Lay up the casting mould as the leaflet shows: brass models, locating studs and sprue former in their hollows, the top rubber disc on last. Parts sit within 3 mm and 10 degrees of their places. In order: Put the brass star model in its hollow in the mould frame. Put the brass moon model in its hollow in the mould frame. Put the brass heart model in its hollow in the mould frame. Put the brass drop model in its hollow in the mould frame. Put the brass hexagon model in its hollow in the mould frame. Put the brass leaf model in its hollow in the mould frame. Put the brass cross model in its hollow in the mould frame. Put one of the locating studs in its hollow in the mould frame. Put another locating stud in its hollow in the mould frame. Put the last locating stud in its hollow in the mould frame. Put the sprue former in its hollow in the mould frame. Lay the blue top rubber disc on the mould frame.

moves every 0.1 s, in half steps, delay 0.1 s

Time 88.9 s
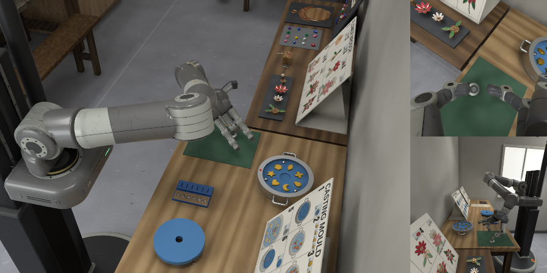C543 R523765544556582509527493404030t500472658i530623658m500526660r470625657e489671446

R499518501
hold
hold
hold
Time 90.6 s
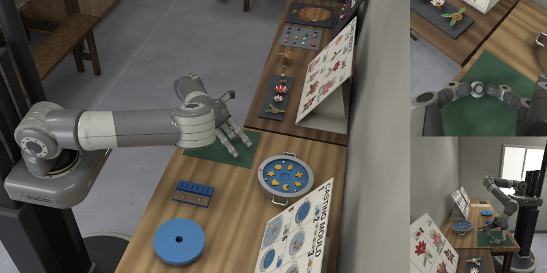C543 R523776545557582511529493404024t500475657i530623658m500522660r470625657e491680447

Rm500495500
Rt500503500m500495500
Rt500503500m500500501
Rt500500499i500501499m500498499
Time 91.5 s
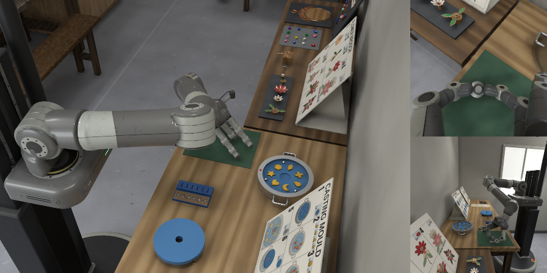C543 R523776545557582511529493404017t500477658i530617664m500517660r470620661e491680447

R500498500r500496503
R500486500i500499500r500497502
R501474496i500499501r500495503
R513464482500498500500
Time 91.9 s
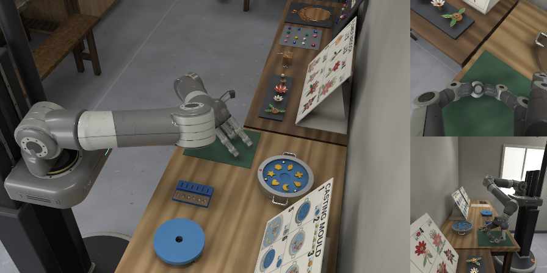C543 R523775545557582511529493404016t500478658i530616665m500517660r470614666e491679447

R526458464i500497502e491478450
R541462441500496500500i500499500r500498501e486482428
R555470425500494500500e480486413
R564476416500494500500e476492409
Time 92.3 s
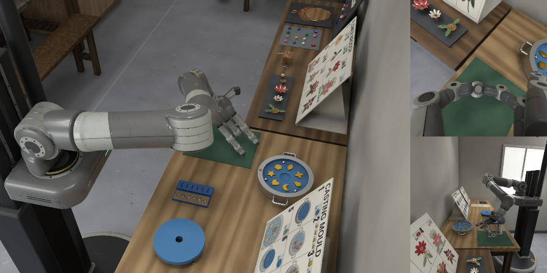C543 R528767538557582512531493405016t500478658i530611668m500517660r470609669e489674437

R562482415501494501500e472496410
R561488413501494501500e470504417
R562490412500496500500e470508426
R562496412500496500500e469510430
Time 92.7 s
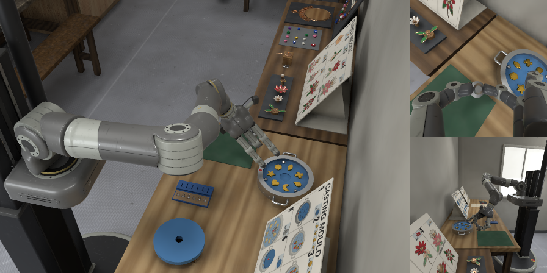C543 R542763519555582515535493407016t500478658i530609669m500517660r470608669e483673418

R562498415500494500500e467510434
R562500415501494499500e469514441
R561504416501496499500e471514450
R551510429500496500500e478516463
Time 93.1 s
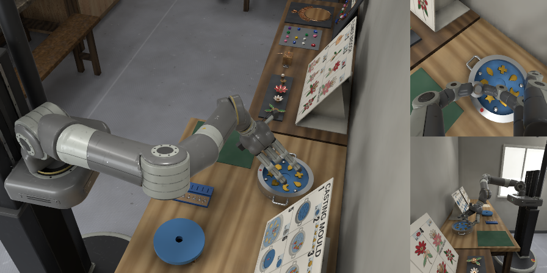C543 R556762500555582517539493408016t500478658i530609669m500517660r470608669e476676404

R538516447
R520520472
R506522489
R499514499
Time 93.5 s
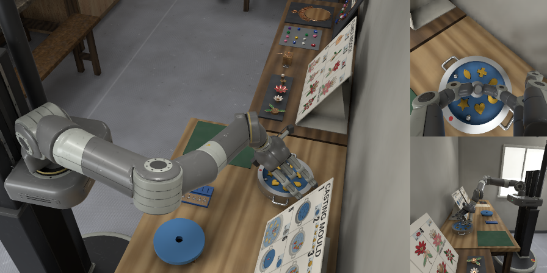C543 R564765488554582518541493409016t500478658i530609669m500517660r470608669e473679398

R500504500
hold
hold
R500506500
R500514500
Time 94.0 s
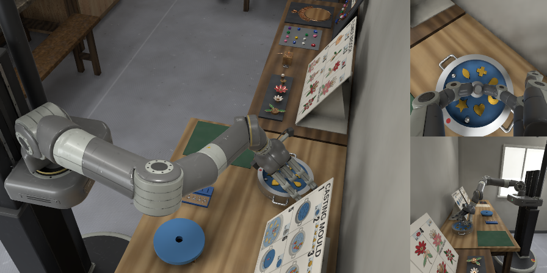C543 R564767488554582518541493409016t500478658i530609669m500517660r470608669e473680398

R500514500
R500510500
R500508500
R500506500
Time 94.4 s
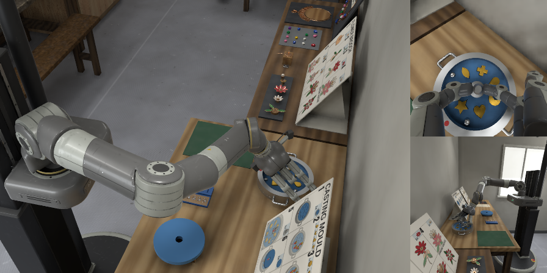C543 R564770488554582518541493409016t500478658i530609669m500517660r470608669e473682399

R500504500500498500500
Re497512494
hold
hold
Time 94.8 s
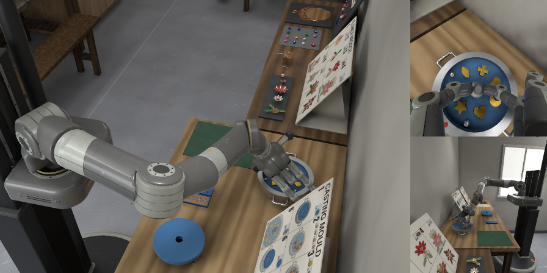C543 R565771488554582519541493409016t500478658i530609669m500517660r470608669e473683398

Ri500505497m500498499
Rt500501500i500502499m500499500
Rt500499500i500499500m500501500
Rt500498500i500498501m500502500
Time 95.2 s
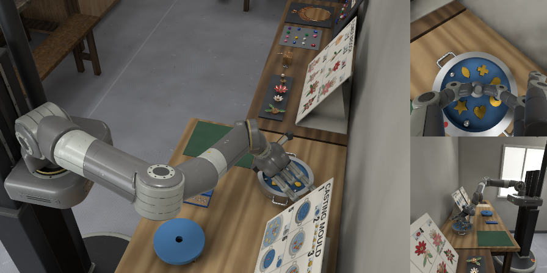C543 R564771488554582519541493409016t500478658i530612668m500517660r470608669e473684398

Rt500496500i500498501m500503500
Rt500495500i500497502m500504500
Ri500506496m500506500r500508495
Rt500499500i500512491r500512492
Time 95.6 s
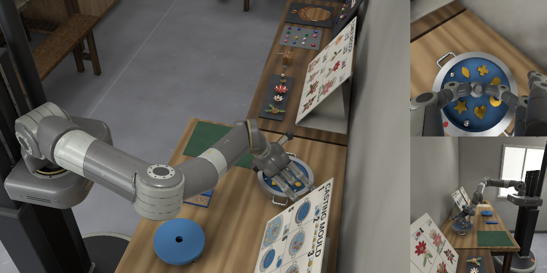C543 R564771488554582519541493409024t500474658i530608670m500521660r470608669e473684398

Ri500513490r500512491
Ri500510492r500509493
Ri500506495r500506495
Ri500504497
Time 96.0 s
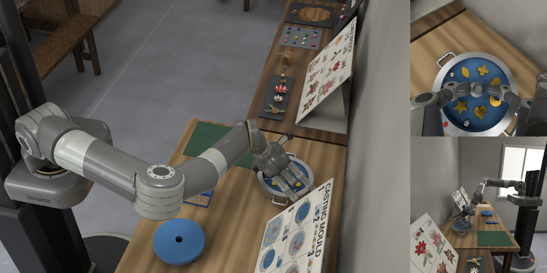C543 R564771488554582519541493409028t500473658i530622659m500525660r470622659e473684398

hold
Ri500501499
Rr500501499
R500498500
R500484500
R497468500t500496500m500504500
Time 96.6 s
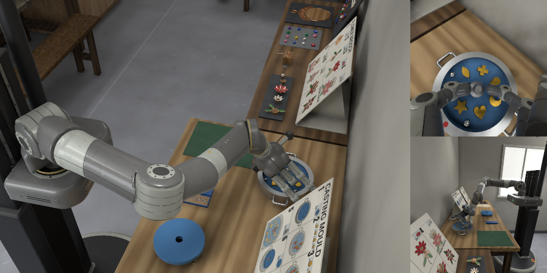C543 R564771488554582519541493409028t500473658i530624657m500525660r470624658e473683398

R485450495499500501500t500489502m500512503
R466438491499500504500t500486510m500520516e479446484
R432440482497500511500t500475518m500525517e467440474
R400452471494500517500t500470515m500527512e455426471
